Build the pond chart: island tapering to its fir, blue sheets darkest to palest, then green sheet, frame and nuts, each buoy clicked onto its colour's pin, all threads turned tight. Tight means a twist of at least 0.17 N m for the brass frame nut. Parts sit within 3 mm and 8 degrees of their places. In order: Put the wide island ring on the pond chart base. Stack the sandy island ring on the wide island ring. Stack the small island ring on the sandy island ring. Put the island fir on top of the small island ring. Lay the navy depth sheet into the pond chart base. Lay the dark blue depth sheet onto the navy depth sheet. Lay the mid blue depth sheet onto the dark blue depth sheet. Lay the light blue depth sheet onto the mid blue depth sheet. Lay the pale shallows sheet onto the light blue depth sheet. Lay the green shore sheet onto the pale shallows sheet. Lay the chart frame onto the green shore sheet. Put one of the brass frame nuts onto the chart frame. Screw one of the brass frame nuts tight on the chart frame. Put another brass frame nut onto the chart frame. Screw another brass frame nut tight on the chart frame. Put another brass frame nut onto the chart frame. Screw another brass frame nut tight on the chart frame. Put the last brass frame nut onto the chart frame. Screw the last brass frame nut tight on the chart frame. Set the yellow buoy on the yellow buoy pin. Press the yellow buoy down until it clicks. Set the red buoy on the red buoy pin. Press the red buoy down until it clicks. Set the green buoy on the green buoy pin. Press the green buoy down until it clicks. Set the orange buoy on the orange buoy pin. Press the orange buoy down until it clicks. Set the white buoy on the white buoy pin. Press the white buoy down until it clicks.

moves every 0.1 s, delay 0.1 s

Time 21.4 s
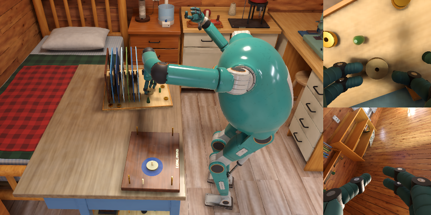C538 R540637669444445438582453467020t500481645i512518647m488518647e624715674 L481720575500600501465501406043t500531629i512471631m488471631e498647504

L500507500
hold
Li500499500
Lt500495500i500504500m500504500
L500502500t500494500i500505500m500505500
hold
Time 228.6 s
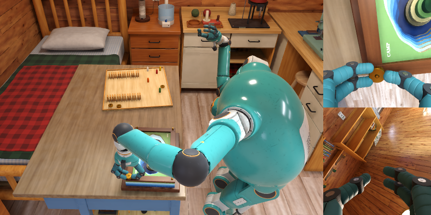C538 R553637602432445452573453451020t500480645i512518647m488518647e591725580 L467709416500600500598500479014t500518629i512487630m488487631e516631364

L500499500t500489494i500510495m500510495
Lt500496498i500504498m500504498
L500498500t500501500i500499500m500499500
Lt500502500i500498500m500498500
L500498500t500503500i500497500m500497500
L500496500t500504500i500497499m500496499
L500489500t500505499i500493499m500493499
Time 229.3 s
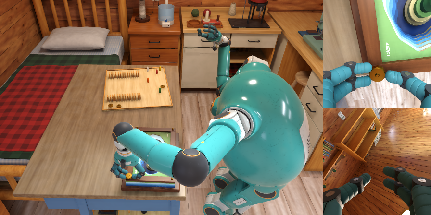C538 R553637602432445452573453451020t500480645i512518647m488518647e591725580 L467708416500600500598500478021t500521630i512484631m488484631e517631364

L500481500t500502500i500494500m500495500
L500470500i500496500
L500463500t500499500
L500466500t500499500
L500475500
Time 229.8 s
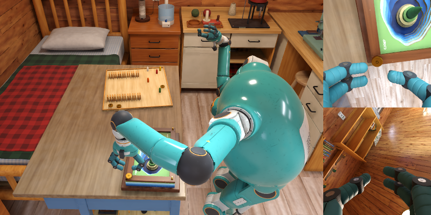C538 R553637602432445452573453451020t500480645i512518647m488518647e591725580 L467694416500600501597501478029t500524629i512478630m488478631e519629363

L500487500
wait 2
L500500500
hold
B500499501
B501496502
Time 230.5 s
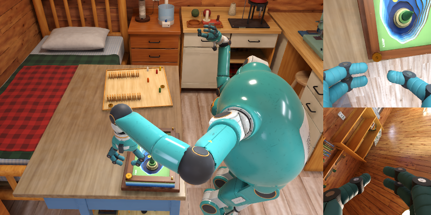C538 R553637602432445452573453451020t500480645i512518647m488518647e591725580 L467689416500600501597500478029t500524629i512478630m488478631e520628363

B502492504
B502489505
B503487507
B504484508
B504481510
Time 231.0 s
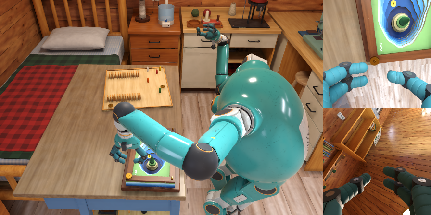C538 R552637606433445450574453453020t500480645i512518647m488518647e590725584 L469689418500600501598500480029t500524629i512478630m488478631e523628366

B504479511
B505477512
B506474514
B507472515
B507470516
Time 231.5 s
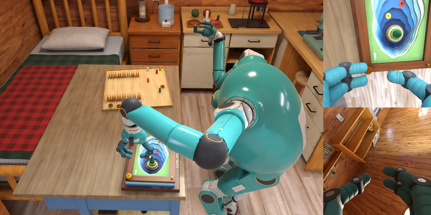C538 R548637617436445447576453456020t500480645i512518647m488518647e588725595 L475689425500600501599500484029t500524629i512478630m488478631e530628375

B507468517
B508466518
B508465518
B508463519
B509463520
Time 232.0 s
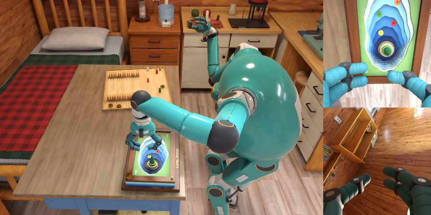C538 R543637632439445443579453461020t500480645i512518647m488518647e584725613 L482689435500600501600500491029t500524629i512478630m488478631e540628389

B509462520
B509462520
B509461521
B509460521
B509461521
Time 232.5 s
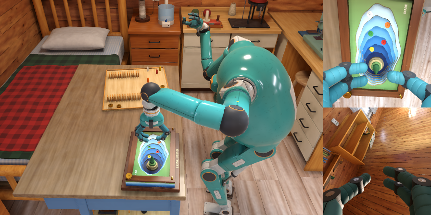C538 R535637648444445439582453468020t500480645i512518647m488518647e577725632 L490689448500600501600500499029t500524629i512478630m488478631e551628405

B509461521
B509462520
B509462519
B509463519
B508465519
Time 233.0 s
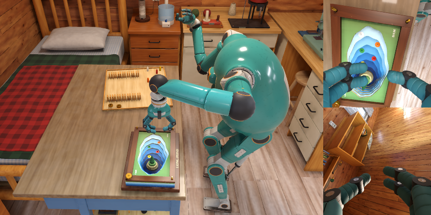C538 R526637664449445434584453474020t500480645i512518647m488518647e569725651 L496689461500600501600500506029t500524629i512478630m488478631e561628424

B508466518
B507467517
B507469516
B507471515
B506474514
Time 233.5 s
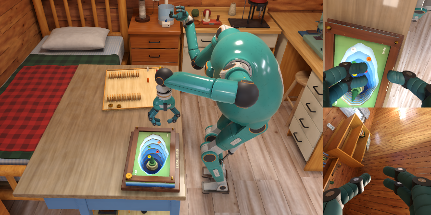C538 R517638677453444431586453480020t500480645i512518647m488518647e561725668 L501689472500600500599500513029t500524629i512478630m488478631e568628440

B505476513
B505478512
B504480510
B504483509
B503487507
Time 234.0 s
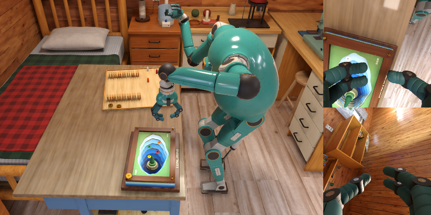C538 R511638686456444429587453484020t500480645i512518647m488518647e555725679 L504689480500600500598500517029t500524629i512478630m488478631e573628451

B502490506
B502492504
B501495503
hold
hold
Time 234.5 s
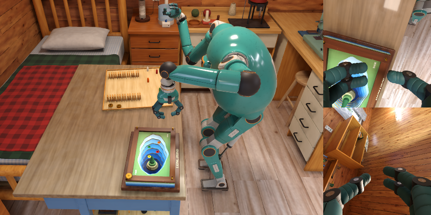C538 R508638689458444428587453485020t500480645i512518647m488518647e552725683 L505689483500600500598500519029t500524629i512478630m488478631e575628456

hold
hold
hold
hold
hold
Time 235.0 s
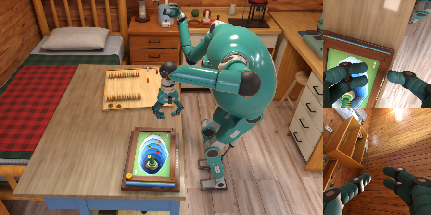C538 R508637688458445428587453485020t500480645i512518647m488518647e552725683 L505689483500600500598500519029t500524629i512478630m488478631e575628456

L492503505500499500500
L483506511
L472509518500498500500
L464511523500497500500
L458513528500496500500
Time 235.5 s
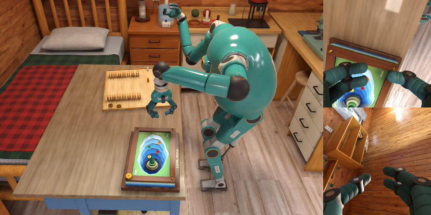C538 R508637688458445428587453485020t500480645i512518647m488518647e552725683 L496692489500600501598500521029t500524629i512478630m488478631e566633455

L456514531500496500500
L457514532499496501500
L457514533499496501500
L458514534500496501500e455518527
L458514535500496500500e458514531
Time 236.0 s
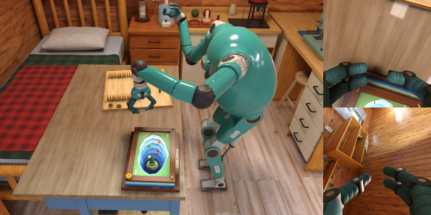C538 R508637688458445428587453485020t500480645i512518647m488518647e552725683 L472700506500600501596499529029t500524629i512478630m488478631e537649464

L459513536500496501500
L459513537500496501500
L459512536499496501500
L460512536499496501500
L460511538500496501500
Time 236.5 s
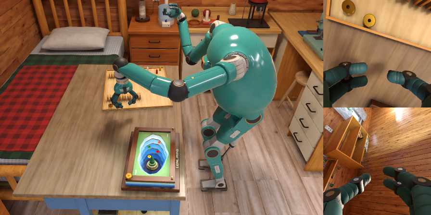C538 R508637688458445428587453485020t500480645i512518647m488518647e552725683 L450706525501600500593499536029t500524629i512478630m488478631e515656484

L461510538500496501500
L464509536500496501500
L468507533500497501500
L475505525500498501500
L482503517500498501500
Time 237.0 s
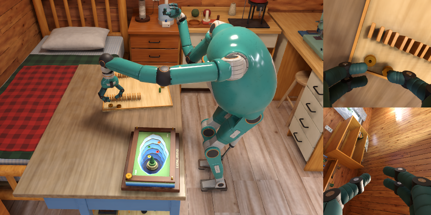C538 R508637688458445428587453485020t500480645i512518647m488518647e552725683 L431711545501600500590499543029t500524629i512478630m488478631e501658516

L490502508
hold
L499500499
hold
L500500500500499500500
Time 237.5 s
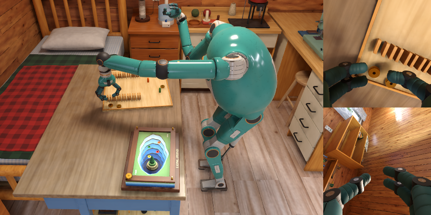C538 R508637688458445428587453485020t500480645i512518647m488518647e552725683 L428712548500600500590500544029t500524629i512478630m488478631e500656529

L502501497500492500500
L503502494500483501500
L503502492500473501500
L503502492500465500500
L501502494500462500500
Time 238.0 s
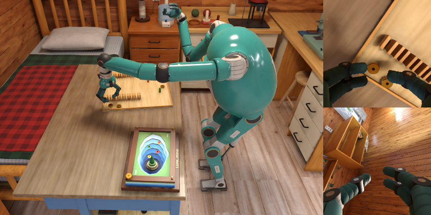C538 R508637688458445428587453485020t500480645i512518647m488518647e552725683 L429713545499600500572500570029t500524629i512478630m488478631e500657523

L500501496500462500500
L499499497500462500500
L499498497500463500500
L499497498500469500500
L499497498499477500500
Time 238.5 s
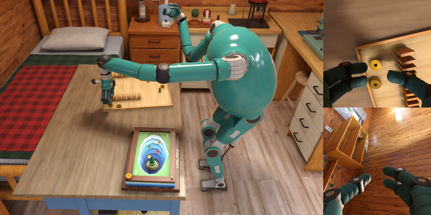C538 R508637688458445428587453485020t500480645i512518647m488518647e552725683 L429713543500600500510500600029t500524629i512478630m488478631e500658521

L500498499499488500500
L500499500500496500500
hold
hold
L500508500500500500500
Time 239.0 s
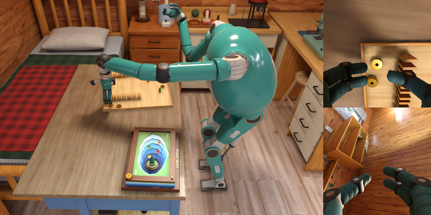C538 R508637688458445428587453485020t500480645i512518647m488518647e552725683 L428712543500600500494500600029t500524629i512478630m488478631e500657521

L500516500
L501520500
L500519500
L501521499t500500501
L501524499t500496502i500504500m500504500
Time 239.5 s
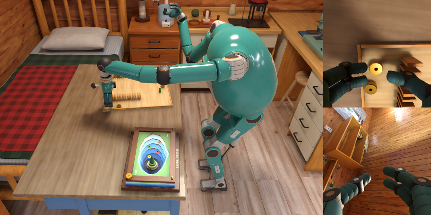C538 R509637688458444428587453485020t500480645i512518647m488518647e552725683 L428716543498600502494498600028t500523628i512478630m488478631e500660521

L501524498t500495502i500505500m500505500
Li500505500m500505500
L501524496t500496502i500505500m500505500
Li500505500m500505500
Lt500496503i500505500m500505500
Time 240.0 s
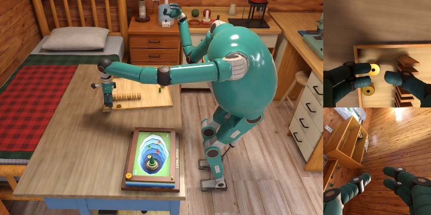C538 R509638688458444428587453485020t500480645i512518647m488518647e552725683 L428717544497600506495494600018t500519627i512484630m488484631e501661520

Lt500496503i500505500m500505500
Lt500495502i500505500m500505500
L501523494493499497500t500494502i500505500m500505500
Li500505500m500505500
Lt500494502i500505500m500505500
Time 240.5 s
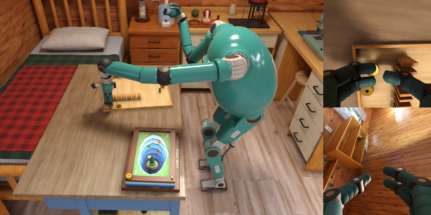C538 R509638688458444428587453485020t500480645i512518647m488518647e552725683 L428717545498600506495494600009t500517628i512491631m488492631e500661521

Lt500494501i500504500
Lt500493501
hold
Lt500493501
Lt500493501
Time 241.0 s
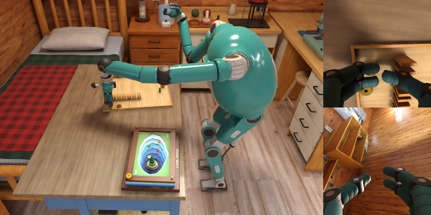C538 R509637689458444429587453485020t500480645i512518647m488518647e552725683 L428717545498600505495495600003t500516629i512496631m488496631e500660521

hold
L502525490t500492500
Lt500497500
Lt500495499i500502499m500502499
Lt500493498i500503498m500504498
Lt500492498i500504498m500504497
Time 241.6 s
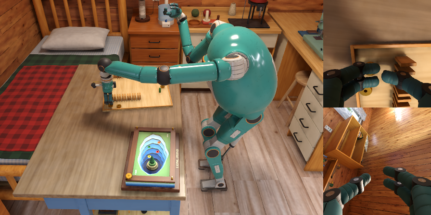C538 R509637689458444429587453485020t500480645i512518647m488518647e552725683 L428717545498600505495495600002t500515628i512497630m488497631e500660521

Lm500503498
hold
hold
L502523489t500495500i500498500m500498500
Lt500500502i500490502m500490502
L501522489t500507503i500482502m500481502
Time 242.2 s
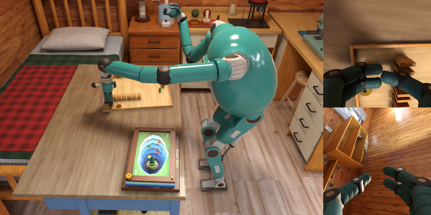C538 R509637689458444429587453485020t500480645i512518647m488518647e552725683 L428717545498600505495495600000t500514627i512499629m488499628e500660521

L501521490t500508503i500481502m500481502
L501519492t500507503
L501516495t500505503
L501510497t500504504m500497500
L501505499
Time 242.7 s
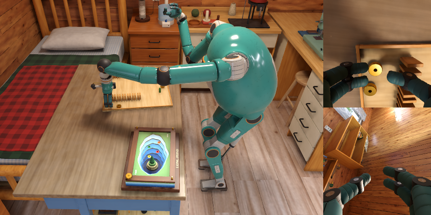C538 R509637688458444428587453485020t500480645i512518647m488518647e552725683 L428717543499600504494496600028t500524628i512479631m488479631e500660521

L501505500t500502504
L500506501
hold
L500507501t500501501
L500509501
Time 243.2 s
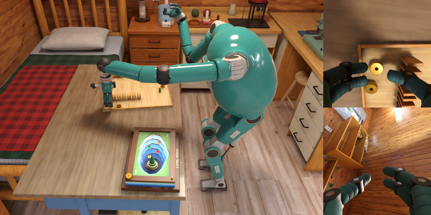C538 R509637688458444428587453485020t500480645i512518647m488518647e552725683 L428716543499600502494498600029t500524631i512478631m488478631e500660521

L501515501497500499500
L502522500496500498500
L502527500t500502501
L502531500t500496501i500505499m500504500
L502531499t500495502m500505500
L502531498t500495503i500505500m500505500
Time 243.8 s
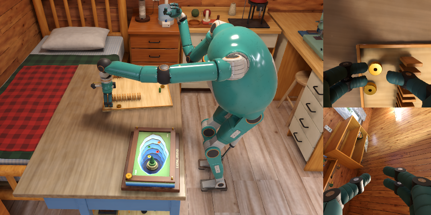C538 R509637688458444428587453485020t500480645i512518647m488518647e552725683 L428717543499600504494496600026t500522627i512479631m488479631e500660522

Lt500496503i500505500m500505500
Lt500497503i500505500m500505500
R495501499 L497503499500500499500t500502504i500498500m500498500
hold
Lt500503503
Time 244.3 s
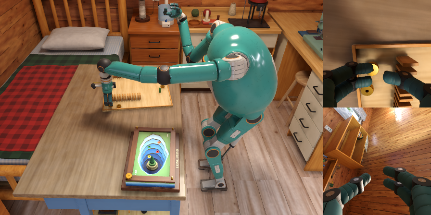C538 R509638688457444429587453485020t500480645i512518647m488518647e552726683 L428717544499600508495492600015t500518628i512486630m488485631e500660521

Lt500502501
hold
L500501501498500500500t500500501i500501500m500501500
L500495501t500500501
L501491501499497500500
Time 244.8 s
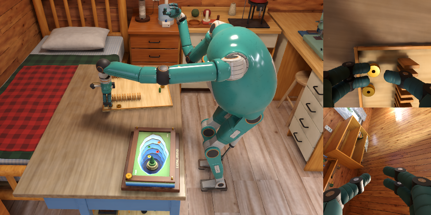C538 R508637688458444428587453485020t500480645i512518647m488518647e552725683 L427717544499600506494494600020t500519630i512482631m488482631e500660521

L502489500499492500500t500500499
L503493499499484500500t500504499i500495500m500496500
L504498498499475500500
L506503499499468500500m500496500
R500501500 L506504499499465499500
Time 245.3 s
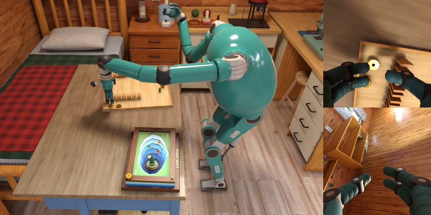C538 R508637688458444428587453485020t500480645i512518647m488518647e552725683 L428712544497600504471495596025t500522630i512480631m488480631e501658518

L506504499499464499500
L507504499498464499500
L507503498498464499500
L507502499499463500500
L507501499500463500500
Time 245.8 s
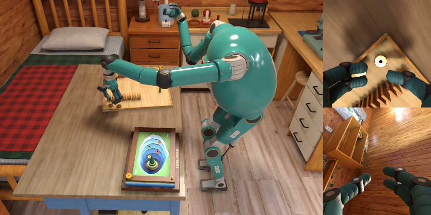C538 R508637688458445428587453485020t500480645i512518647m488518647e552725683 L432714543497600499418498557028t500523629i512478631m488478631e502659513

L508500499500464499500
L510500498500464499500
L513499497500464499500
L513498496500469499500
L510498498500477499500
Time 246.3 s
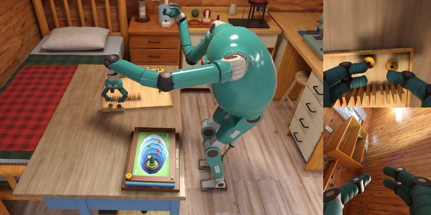C538 R508638688458445428587453485020t500480645i512518647m488518647e552725683 L437713542498600498400498492028t500523629i512478631m488478631e503660508

L506500499500485499500
hold
hold
L500500500500500500500
hold
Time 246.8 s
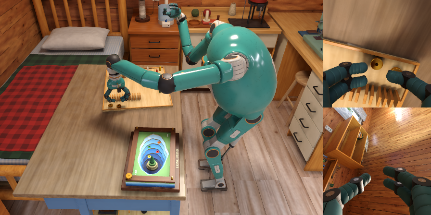C538 R508638688458445428587453485020t500480645i512518647m488518647e552725683 L440713541500600498405499469028t500523629i512478631m488478631e504660505

hold
L500510499501500500500
L501519499502500500500
L501520498
L500514499501500500500
L501509500
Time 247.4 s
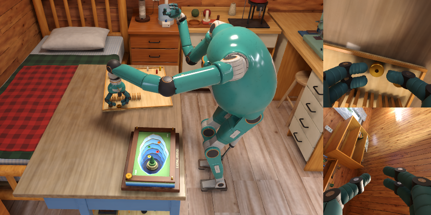C538 R508638688458445428587453485020t500480645i512518647m488518647e552725683 L440719541500600500405500469028t500523629i512478631m488478631e505663504

L501506501
L502503501
L504502501
L506500502
L507500502
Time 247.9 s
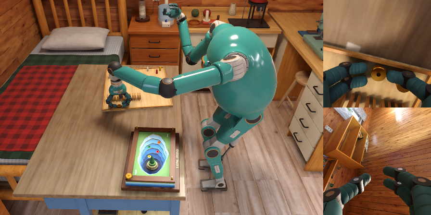C538 R508638688458445428587453485020t500480645i512518647m488518647e552725683 L441721541500600500405500469028t500523629i512478631m488478631e505665503

L509500502
L510501503
L508503503
L506504502
L503504501
